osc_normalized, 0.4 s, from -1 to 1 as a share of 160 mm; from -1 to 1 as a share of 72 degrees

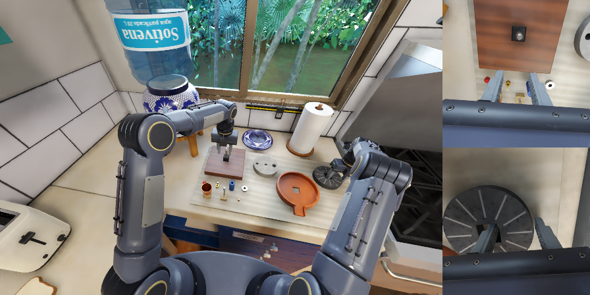R 566 -517 28, 0 0 -100, -9 -100 0, 59. L 556 51 167, 0 0 -100, -8 -100 0, 40. Base. Camera 55 8 695, 70 8 -71, 12 -99 0

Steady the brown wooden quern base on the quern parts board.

[0.003, -0.002, 0.042, 0.000, 0.000, 0.000, -0.11, 0.000, 0.000, 0.000, 0.000, 0.000, 0.000, 0.27, 0.000, 0.000, 0.000]
